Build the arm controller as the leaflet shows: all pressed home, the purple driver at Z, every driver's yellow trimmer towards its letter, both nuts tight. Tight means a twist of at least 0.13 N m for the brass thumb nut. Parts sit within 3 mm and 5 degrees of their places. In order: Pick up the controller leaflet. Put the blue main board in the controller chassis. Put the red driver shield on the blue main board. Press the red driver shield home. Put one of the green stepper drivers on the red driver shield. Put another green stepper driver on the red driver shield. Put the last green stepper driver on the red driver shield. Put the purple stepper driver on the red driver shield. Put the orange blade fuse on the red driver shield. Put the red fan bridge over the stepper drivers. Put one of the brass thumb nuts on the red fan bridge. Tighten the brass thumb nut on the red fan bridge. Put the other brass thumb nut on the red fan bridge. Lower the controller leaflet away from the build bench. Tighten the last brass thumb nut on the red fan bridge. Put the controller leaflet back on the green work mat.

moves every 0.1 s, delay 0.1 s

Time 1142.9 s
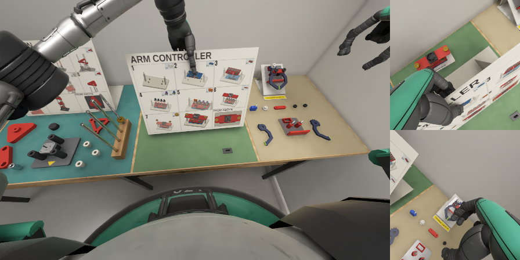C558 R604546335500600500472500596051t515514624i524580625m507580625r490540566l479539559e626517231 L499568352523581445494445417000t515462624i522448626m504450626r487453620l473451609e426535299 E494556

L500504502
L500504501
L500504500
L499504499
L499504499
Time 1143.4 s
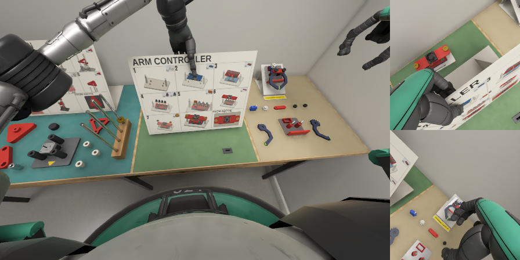C558 R604546335500600500472500596051t515514624i524580625m507580625r490540566l479539559e626517231 L499571352523581446494445416000t515462624i522448626m504450626r487453620l473451609e426536299 E494556

L499504500t501477490i498513495m501506497r502505497
L500505500
L500505500
L500505499
L500505499m500505497r500504497
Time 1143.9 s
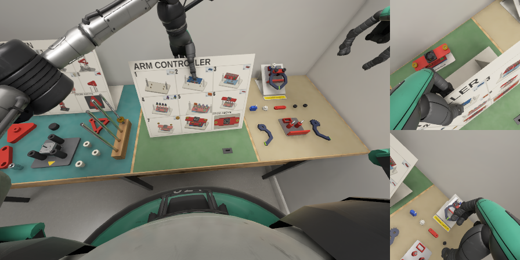C558 R604546335500600500472500596051t515514624i524580625m507580625r490540566l479539559e626517231 L499573352523581446494446416000t516462624i521449626m505450625r488453620l473451609e426537299 E494556

L500498499
hold
Lr501502499
hold
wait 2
L499501502499500500500
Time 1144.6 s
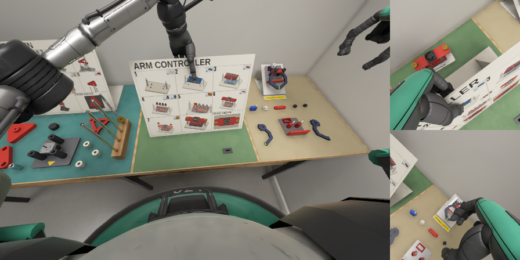C558 R604546335500600500472500596051t515514624i524580625m507580625r490540566l479539559e626517232 L499573352523581446494445416000t516462624i521448626m505450625r488453619l473451609e426537299 E494556

L499502505498500500500
L499504508498500500500
L499505509498500500500
L499505508498500500500
L500503505498500500500
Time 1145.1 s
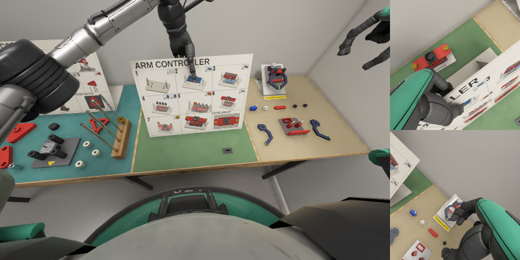C558 R604546335500600500472500596051t515514624i524580625m507580625r490540566l479539559e626517231 L498575356523579443494443418000t516462624i521448626m505450625r488453619l473451609e430537300 E494556

L500501502
hold
hold
hold
L500501500t500488496i499507498m500503499r500501499
Lt500499500i500499500m500500501r500500501
